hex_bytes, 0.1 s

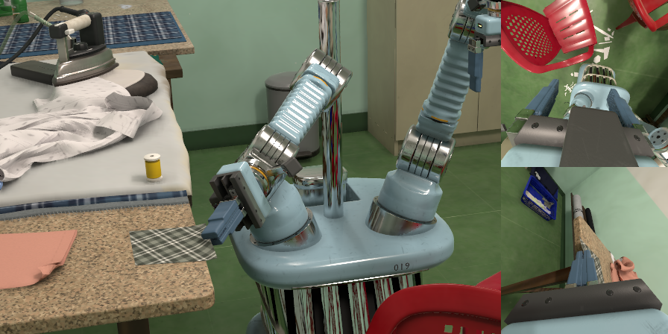R -81 518 1102, -40 23 -89, -37 -93 -7, 2. L 440 421 1494, 0 100 0, -98 0 -18, 94. Camera 1369, -2 35 94, 100 6 0

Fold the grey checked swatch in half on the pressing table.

81882F8138587C28AAFF2800801800800800800000
